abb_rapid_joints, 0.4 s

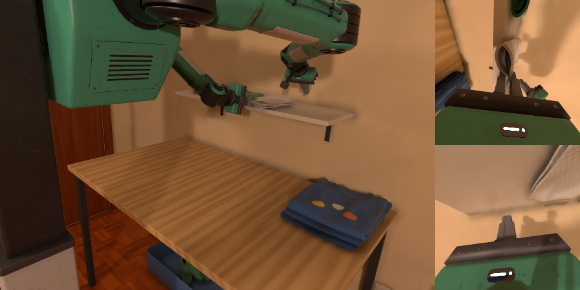R joints 85 12 -96 57 49 -50 -120, 891 -54 436, 73 4 -68, -6 100 -1, 0. L joints 88 26 -127 97 -15 -63 -144, 738 93 382, 96 -19 -20, 19 -4 98, 10. Torso joints 878. Base. Camera -223 -611 584, 69 65 -32, 69 -72 4
T_ROB_R: MoveAbsJ [84.7,11.8,-96.4,57.5,48.8,-50.0,-119.5], vmax, fine, tool0;
T_ROB_R: g_MoveTo 0.0;
T_ROB_L: MoveAbsJ [87.7,25.8,-126.9,97.2,-15.1,-62.6,-143.8], vmax, fine, tool0;
T_ROB_L: g_MoveTo 9.8;
Set_torso [878.1];
Set_base [0.0,0.0,0.0];

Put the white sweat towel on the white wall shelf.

T_ROB_R: MoveAbsJ [84.7,11.9,-96.4,57.7,48.7,-50.1,-119.4], vmax, fine, tool0;
T_ROB_L: MoveAbsJ [87.7,25.9,-126.9,97.4,-15.1,-62.7,-143.8], vmax, fine, tool0;
T_ROB_L: g_MoveTo 49.8;
